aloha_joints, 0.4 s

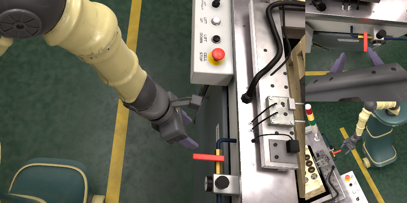R joints 69 50 -3 115 -140 21 -39, 177 -548 918, -9 -57 -81, -95 -20 24, 65. Torso joints 755. Camera -53 -462 1634, 40 2 -92, 7 -100 1
[1.212, 0.866, -0.057, 2.000, -2.445, 0.364, -0.672, 0.59, 0.755]

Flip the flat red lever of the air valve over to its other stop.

[1.129, 0.717, -0.112, 2.120, -2.367, 0.315, -0.711, 1.00, 0.755]
